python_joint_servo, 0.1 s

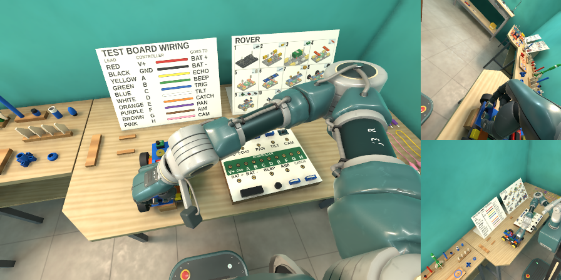R joints 85 31 -98 136 64 -52 19, 290 89 888, 7 -1 -100, -2 100 -1, 22, tips 15 21 124, 15 71 125, 6 45 63, -10 43 56, -22 42 51. Torso joints 640. Base. Head -10 54. Camera 123 -15 1352, 57 -9 -81, -17 -99 0
arm.servo_j([1.488, 0.542, -1.716, 2.377, 1.121, -0.903, 0.339])
arm.gripper.move(0.022)
arm.move_thumb(0.015, 0.021, 0.124)
arm.move_index(0.015, 0.071, 0.125)
arm.move_middle(0.006, 0.045, 0.063)
arm.move_ring(-0.010, 0.043, 0.056)
arm.move_little(-0.022, 0.042, 0.051)
torso.move(0.640)
base.move(0.000, 0.000, 0.000)
head.move(-0.167, 0.950)

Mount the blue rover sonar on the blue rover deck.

arm.servo_j([1.477, 0.542, -1.725, 2.368, 1.109, -0.897, 0.333])
arm.gripper.move(0.007)
arm.move_thumb(0.018, 0.056, 0.112)
arm.move_index(0.020, 0.039, 0.113)
arm.move_little(-0.021, 0.041, 0.052)
head.move(-0.169, 0.949)
